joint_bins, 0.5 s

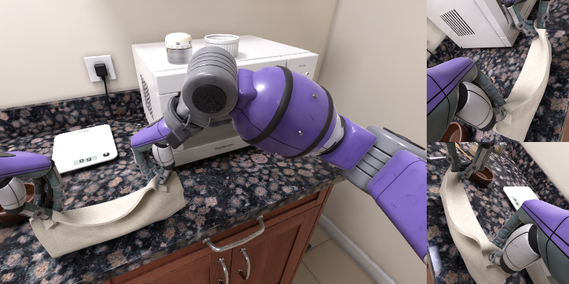R joints 94 42 -53 118 67 -83 26, 492 -72 122, 0 0 -100, 77 64 0, 0, tips 16 42 122, 21 58 125, 4 56 124, -13 52 121. L joints 111 54 -75 119 77 -67 26, 491 107 122, -1 0 -100, -77 64 1, 0, tips 17 -44 121, 21 -59 125, 4 -55 124, -12 -52 122. Torso joints 423. Camera 170 -37 412, 75 -35 -56, -42 -91 0

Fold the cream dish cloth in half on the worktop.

123 124 124 113 121 138 117 0 128 128 128 128 128 128 128 128 128 128 128 128 120 122 125 112 123 136 117 0 128 128 128 128 128 128 128 128 128 128 128 128 128
